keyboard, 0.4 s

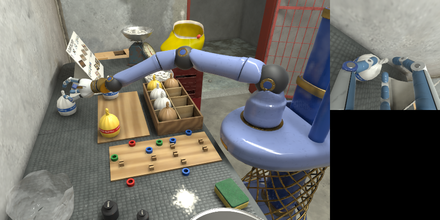R -463 507 978, -94 26 23, 8 -48 87, 40, tips 0 -28 147, 24 14 147, -24 14 147. Base. Camera 632, -1 53 85, 100 1 0

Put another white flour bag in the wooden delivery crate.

> a21 f5 w5 i1 j1 x1
